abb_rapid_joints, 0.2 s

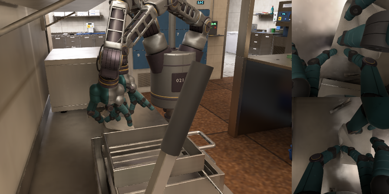R joints 22 55 -11 67 -27 73 -104, 594 -606 70, -46 -9 -88, -3 100 -9, 0, tips 0 -13 233, 37 125 232, 0 14 236, -37 125 232. L joints -56 83 -5 62 -8 51 167, 494 -495 31, 0 0 -100, 29 -96 0, 25, tips 0 28 232, 37 -164 206, 0 -25 235, -37 -160 211. Torso joints 232. Camera 1651 -696 525, -91 26 -32, 28 96 -1
T_ROB_R: MoveAbsJ [22.1,55.3,-11.0,67.2,-26.6,73.5,-103.7], vmax, fine, tool0;
T_ROB_R: g_MoveTo 0.0;
T_ROB_R: Set_thumb [0.0,-13.1,232.8];
T_ROB_R: Set_index [36.8,124.7,232.3];
T_ROB_R: Set_middle [0.0,14.0,236.1];
T_ROB_R: Set_ring [-36.8,124.7,232.3];
T_ROB_L: MoveAbsJ [-56.2,83.0,-5.3,62.4,-8.2,51.2,167.4], vmax, fine, tool0;
T_ROB_L: g_MoveTo 25.1;
T_ROB_L: Set_thumb [0.0,28.2,231.9];
T_ROB_L: Set_index [36.8,-164.5,206.5];
T_ROB_L: Set_middle [0.0,-25.2,234.5];
T_ROB_L: Set_ring [-36.8,-159.7,210.7];
Set_torso [232.3];

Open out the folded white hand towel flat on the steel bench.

T_ROB_R: Set_thumb [0.0,7.9,222.4];
T_ROB_R: Set_index [36.9,124.4,232.4];
T_ROB_R: Set_middle [0.0,-18.3,220.0];
T_ROB_R: Set_ring [-36.9,124.4,232.4];
T_ROB_L: MoveAbsJ [-56.3,82.7,-5.3,62.7,-8.2,51.2,167.4], vmax, fine, tool0;
T_ROB_L: g_MoveTo 37.5;
T_ROB_L: Set_thumb [0.0,35.2,231.9];
T_ROB_L: Set_index [36.9,-164.1,206.7];
T_ROB_L: Set_middle [0.0,-33.1,234.5];
T_ROB_L: Set_ring [-36.9,-163.9,206.5];
